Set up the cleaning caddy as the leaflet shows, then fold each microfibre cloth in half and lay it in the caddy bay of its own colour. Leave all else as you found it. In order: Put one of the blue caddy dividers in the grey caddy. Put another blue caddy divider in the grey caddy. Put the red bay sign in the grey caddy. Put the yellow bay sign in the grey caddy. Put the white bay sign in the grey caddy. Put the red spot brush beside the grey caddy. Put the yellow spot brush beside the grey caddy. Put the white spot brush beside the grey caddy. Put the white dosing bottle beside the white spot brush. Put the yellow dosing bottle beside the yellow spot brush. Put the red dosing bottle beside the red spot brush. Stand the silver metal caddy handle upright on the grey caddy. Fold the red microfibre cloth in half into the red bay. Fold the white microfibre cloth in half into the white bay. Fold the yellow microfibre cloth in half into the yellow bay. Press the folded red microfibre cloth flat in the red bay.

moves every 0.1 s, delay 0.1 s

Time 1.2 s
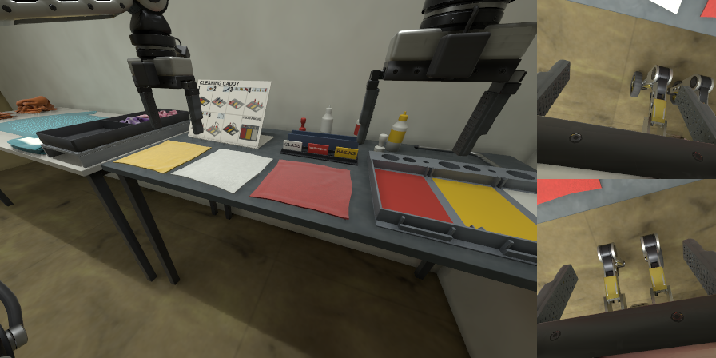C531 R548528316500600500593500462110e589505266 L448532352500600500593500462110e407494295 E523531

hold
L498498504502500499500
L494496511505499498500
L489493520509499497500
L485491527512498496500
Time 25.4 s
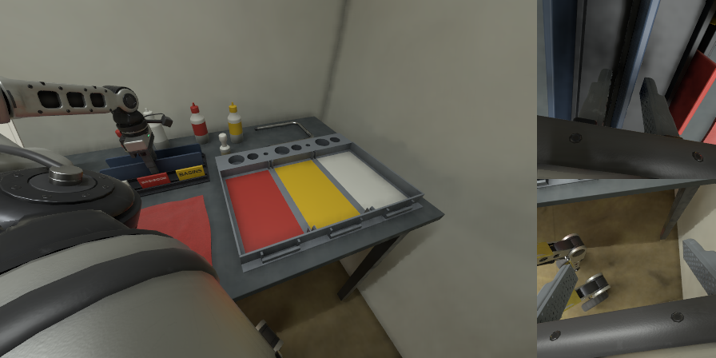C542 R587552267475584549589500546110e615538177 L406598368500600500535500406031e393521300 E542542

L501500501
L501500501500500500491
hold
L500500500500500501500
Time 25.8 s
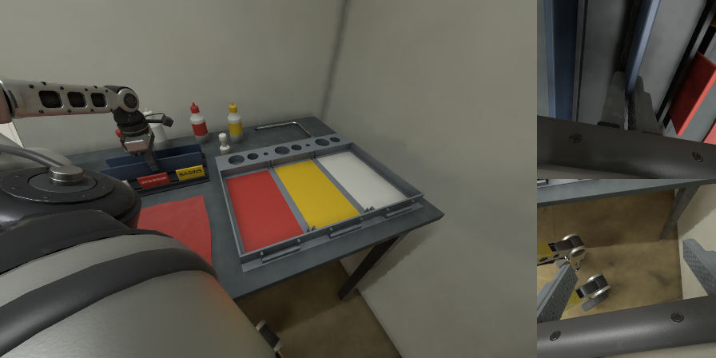C542 R587552268475584549589500546110e615538177 L406598368500600500535500406005e393521300 E542542

L500500500500500501495
hold
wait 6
L500498501
L500495501
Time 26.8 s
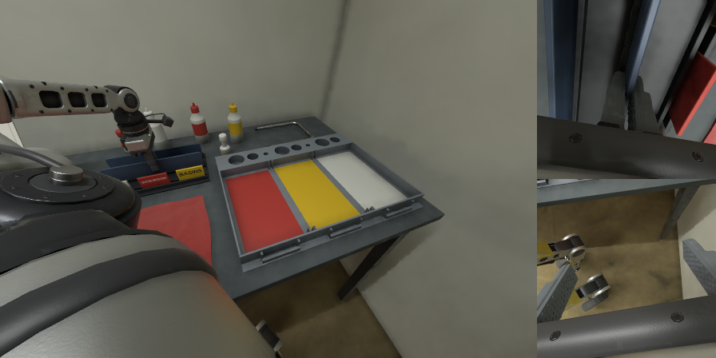C542 R587552268475584549589500546110e615538177 L406598368500600500535500406005e393521301 E542542

L501491501
L501488501
L500488500
L499488500
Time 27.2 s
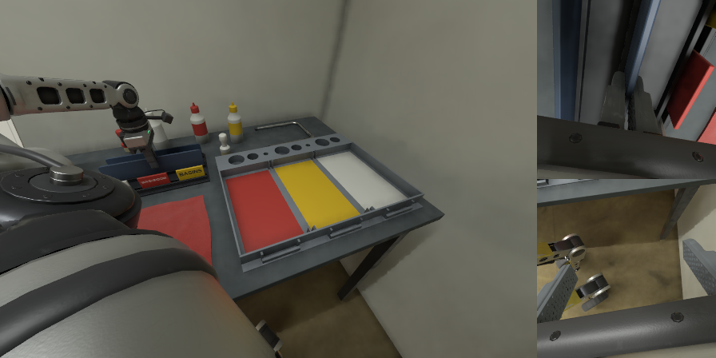C542 R587552268475584549589500546110e615538177 L407596368499600500535500406005e393521300 E542542

L500491499
L500493500
hold
L500499500
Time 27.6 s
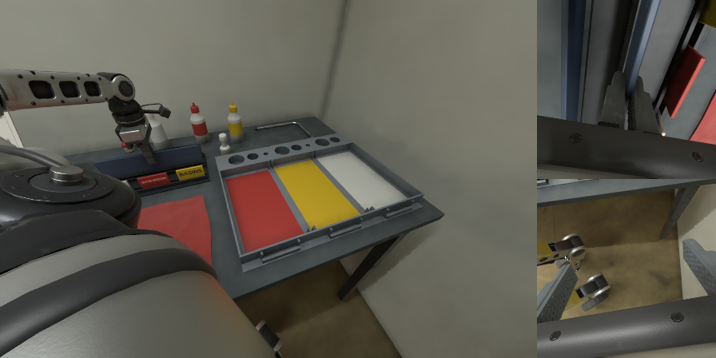C542 R587552268475584549589500546110e615538177 L407591368499600500535500406005e393520299 E542542

hold
hold
L501491499
L502481498500500499500
L507472497500498499500
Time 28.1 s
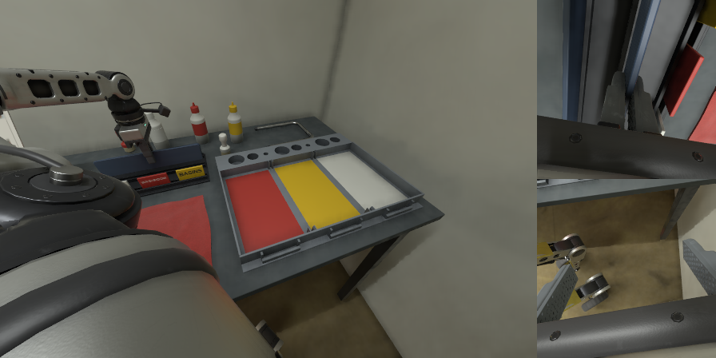C542 R587552267475584549589500546110e615538177 L407590368499600500535500406005e393520299 E542542

L513470497500496499500
L522478495500491500500
L531489493500486500500
L536493491500484500500
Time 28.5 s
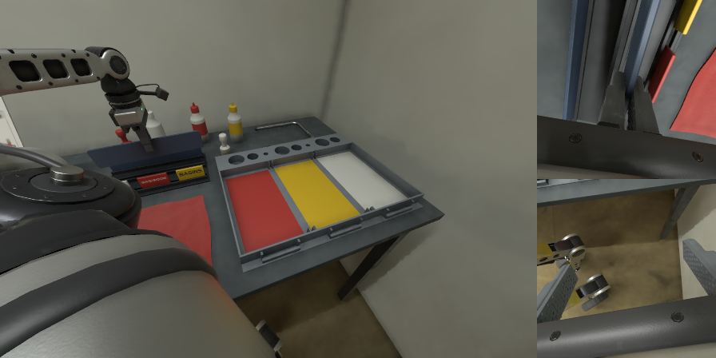C542 R587552268475584549589500546110e615538177 L411579367500600500539500408005e393518297 E542542

L538493490500484499500
L538493490500483499500
L538494491499483500500
L538495492499483500500
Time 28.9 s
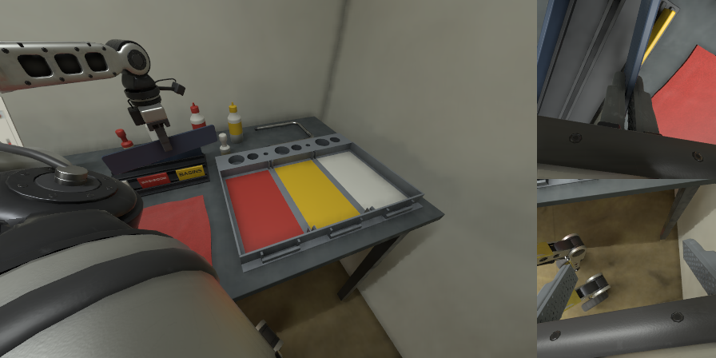C542 R587552268475584549589500546110e615538177 L428576363500600501562500422005e394517299 E542542

L538496492500484499500
L538498492500484499500
L539499492500483500500
L540499491500483500500
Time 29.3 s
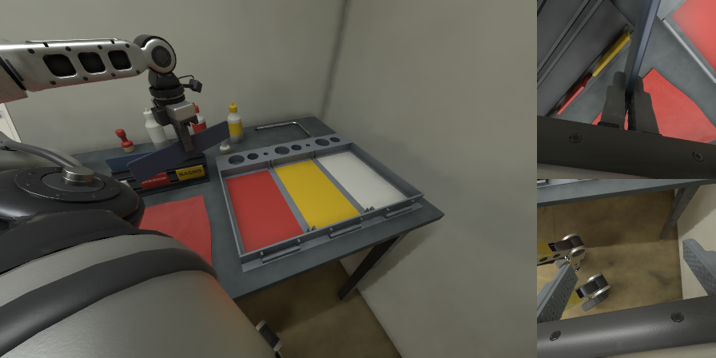C542 R587552268475584549589500546110e615538177 L445574359500600500579500439005e396519305 E542542

L540497490500483499500
L540496490500483499500
L539496491500483500500
L538496492500483500500
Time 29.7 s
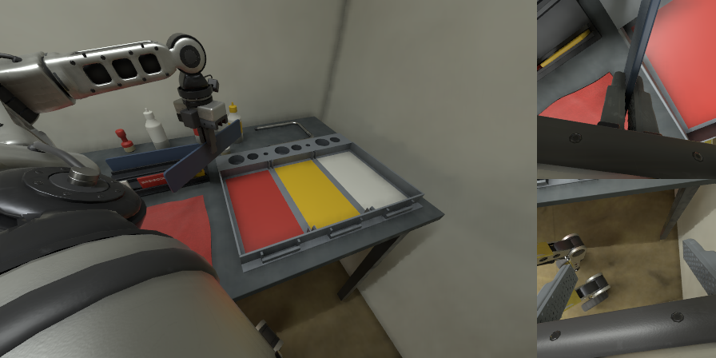C542 R587552268475584549589500546110e615538177 L462573355500600500592500461005e402527316 E542542

L538495491500484500500
L539494491500484500500e536532529
L539495492500483500500e538522526
L539495493499483500500e536512522
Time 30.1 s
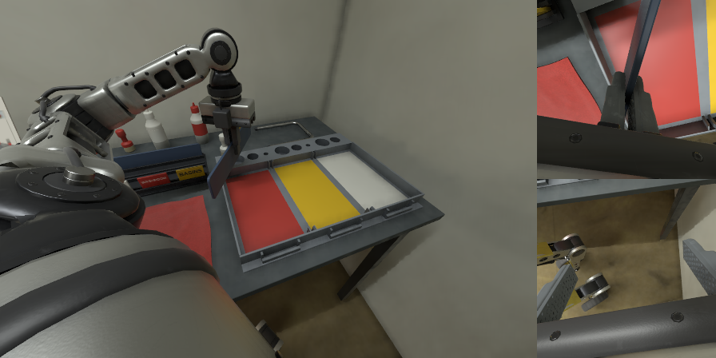C542 R587552267475584549589500546110e615538177 L478571352500600501599500484005e415543329 E542542

L539495492500483500500e535505519
L538495491500483499500e534499516
L538496491500484499500e533497514
L538496491500484499500e533495512
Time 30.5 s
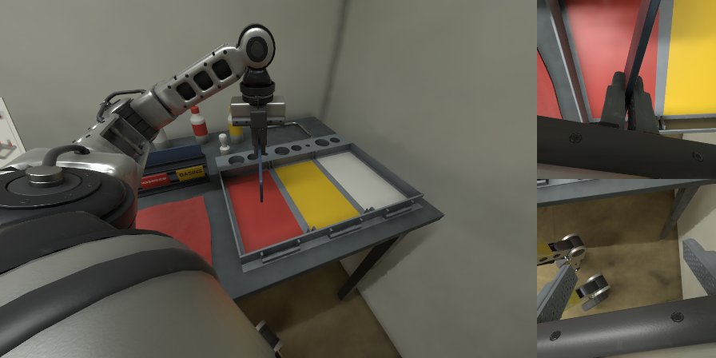C542 R587553268475584549589500546110e615538177 L495569348500600500600500510005e431545338 E542542

L536496491500484500500e532493510
L528497493500488500500e524493507
L518498496500492499500e515495504
L508499498e505497501
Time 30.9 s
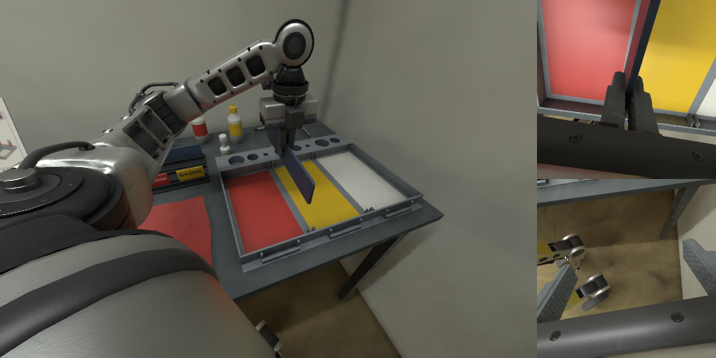C542 R587553267475584549589500546110e615538177 L510568345500600500595500531005e444543343 E542542

hold
L500500500500500500500
hold
L500501500
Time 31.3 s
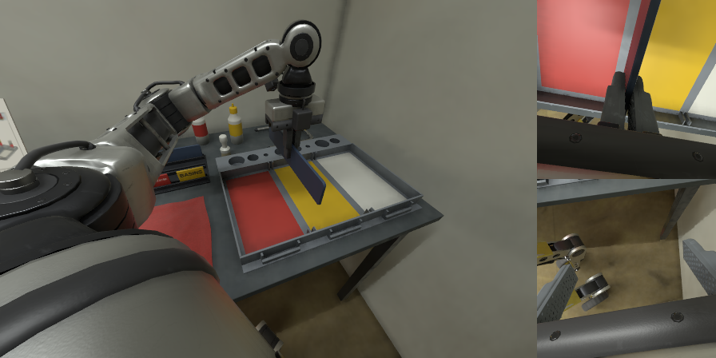C542 R587553267475584549589500546110e615538177 L512569344500600500594499534005e446543343 E542542

L499506500e496499499
L499514501e493496499
L500523500e490495498
L500529500e491500498
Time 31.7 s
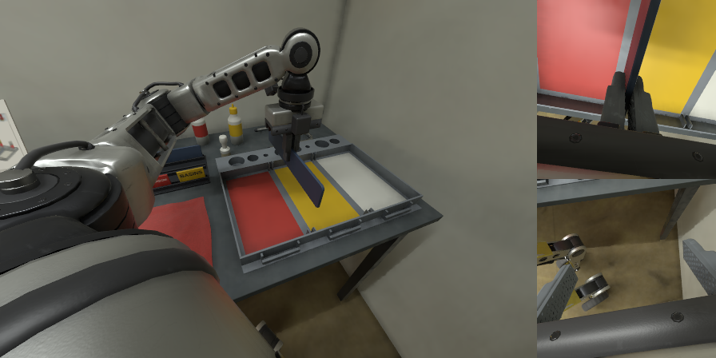C542 R587553268475584549589500546110e615538177 L512572345500600500594500534005e444542343 E542542

L500532500500500500500e494505498
L501532501
L502523501
L501514500
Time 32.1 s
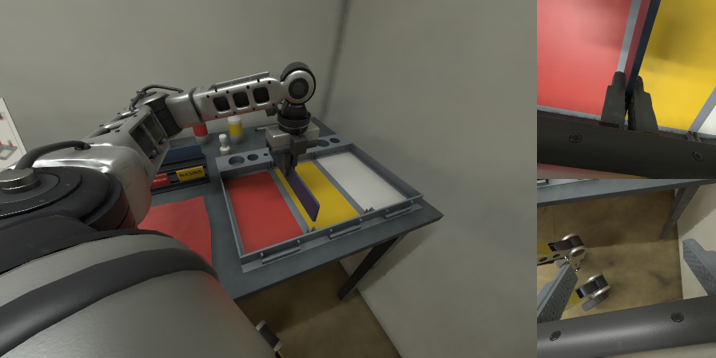C542 R587553267475584549589500546110e615538177 L512585345500600500594500534005e441544342 E542542

L501506500
L500502500
hold
hold
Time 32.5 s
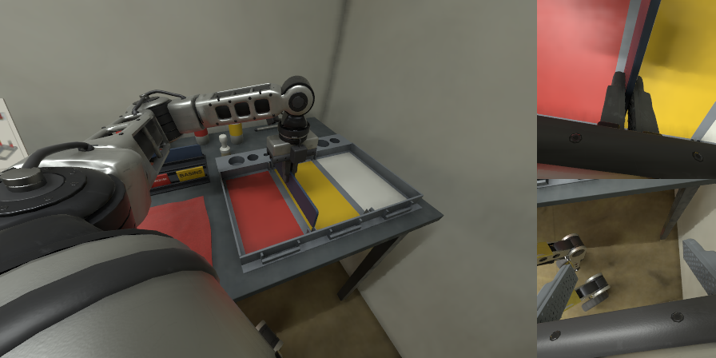C542 R587553268475584549589500546110e615538177 L512589345500600500594500534005e441545342 E542542

L499500500500499501500
L499503499
L499505499
L499506499
L500505500
